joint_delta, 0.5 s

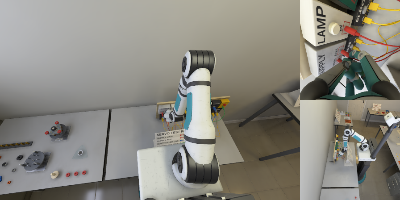R joints 10 50 134 -13 -35 -139, 487 -45 976, 50 4 -86, -68 63 -37, 20, tips 0 33 87, 9 -2 146, -9 -8 125, -6 8 147, 19 3 102. Torso joints 937. Base. Camera 15 176 1875, 59 -9 -80, -14 -99 0

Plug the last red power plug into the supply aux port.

R498499493500505503498t500495512i487503492m496490485r507489493l501503491 B500500500
